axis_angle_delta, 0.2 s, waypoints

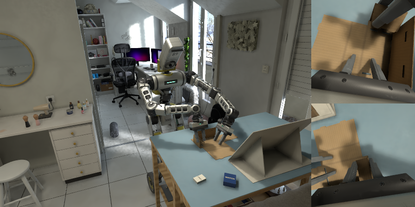R 570 -30 50, 34 -2 -94, -8 -100 0, 36. L 593 89 18, -3 -49 -87, -100 8 -1, 44. Base. Camera 1468 -689 724, -87 35 -35, 39 92 -6

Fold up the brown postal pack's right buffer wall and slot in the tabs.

right position: 0.2 0.0 -0.1; rotation: 0.23 0.92 -0.30 0.1; gripper: 3.6
left position: -0.2 0.1 -1.4; rotation: 0.93 0.36 -0.05 0.8; gripper: 4.4
base: 0.0 0.0 0.0
